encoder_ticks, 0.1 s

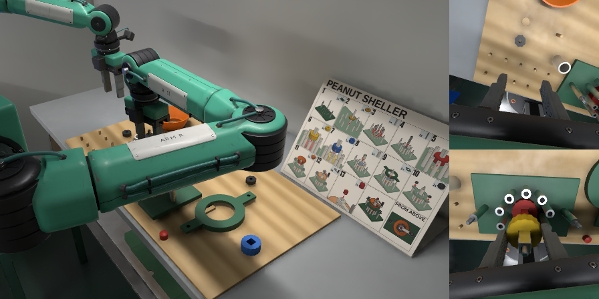R joints 91 25 -86 111 -88 93 -97, 489 -33 152, 0 0 -100, 5 -100 0, 50. L joints 117 44 -116 105 107 -79 56, 569 223 190, 0 -1 -100, 1 -100 1, 51. Torso joints 624. Camera -71 -777 723, 63 55 -54, 66 -75 1
3079,2332,1066,3316,1043,3110,949,50,3383,2546,729,3247,3271,1151,2684,51,624

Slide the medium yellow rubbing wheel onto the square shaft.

3073,2334,1062,3317,1036,3106,949,45,3383,2546,729,3247,3271,1151,2684,51,624
